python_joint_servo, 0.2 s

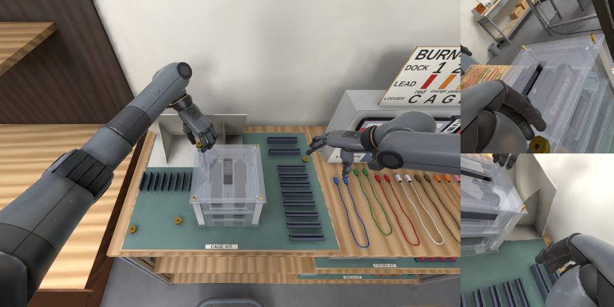R joints 86 99 -116 126 81 -18 5, 498 -297 261, 0 0 -100, 77 64 0, 96, tips 17 -13 122, 29 106 123, 6 106 125, -18 107 121. L joints 54 23 -33 60 83 -100 -91, 599 100 228, 0 1 -100, 58 82 1, 32, tips 17 -22 124, 26 -71 125, 6 -71 124, -15 -71 121. Torso joints 884. Base. Head -1 52. Camera 126 -1 773, 62 -1 -78, -1 -100 0
right.servo_j([1.503, 1.720, -2.018, 2.194, 1.420, -0.312, 0.091])
right.gripper.move(0.096)
right.move_thumb(0.017, -0.013, 0.122)
right.move_index(0.029, 0.106, 0.123)
right.move_middle(0.006, 0.106, 0.125)
right.move_ring(-0.018, 0.107, 0.121)
left.servo_j([0.943, 0.398, -0.569, 1.039, 1.443, -1.750, -1.587])
left.gripper.move(0.032)
left.move_thumb(0.017, -0.022, 0.124)
left.move_index(0.026, -0.071, 0.125)
left.move_middle(0.006, -0.071, 0.124)
left.move_ring(-0.015, -0.071, 0.121)
torso.move(0.884)
base.move(0.000, 0.000, 0.000)
head.move(-0.011, 0.900)

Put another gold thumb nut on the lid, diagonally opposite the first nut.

right.servo_j([1.503, 1.722, -2.018, 2.197, 1.416, -0.313, 0.095])
left.servo_j([0.924, 0.424, -0.550, 1.114, 1.455, -1.772, -1.537])
left.gripper.move(0.033)
left.move_index(0.026, -0.070, 0.125)
